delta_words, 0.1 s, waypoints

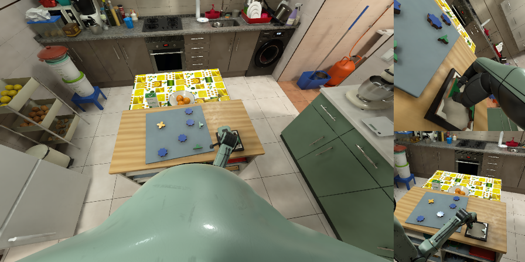R 187 798 449, 26 97 5, -11 -2 99, 6, tips 20 38 149, 22 71 150, 8 54 76, -14 52 67. Camera 847, 0 84 54, 100 0 0

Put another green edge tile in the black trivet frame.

R down 8 near 1 tipaway 0 close 6t502513497i502488496m500500500r500500500
